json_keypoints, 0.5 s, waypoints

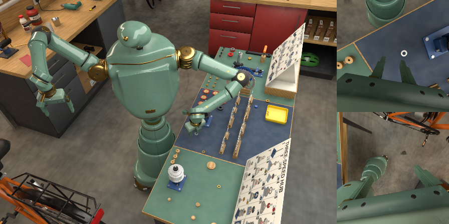R 306 -419 1269, 0 0 -100, 0 -100 0, 110. L 277 235 909, -16 -6 -98, -36 93 0, 38. Base. Camera 1226 52 2143, -68 3 -73, 13 99 -8
{"right": {"points": [305.3, -419.5, 1389.2, 305.5, -354.4, 1269.2, 305.9, -484.4, 1269.1]}, "left": {"points": [296.5, 242.7, 1027.1, 266.6, 261.9, 908.9, 287.3, 208.0, 909.0]}, "base": [0.0, 0.0, 0.000]}

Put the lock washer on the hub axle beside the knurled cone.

{"right": {"points": [305.4, -419.5, 1389.1, 305.6, -354.5, 1269.1, 306.0, -484.5, 1269.1]}, "left": {"points": [260.8, 265.5, 1000.2, 224.7, 278.6, 882.9, 253.6, 228.6, 882.7]}}
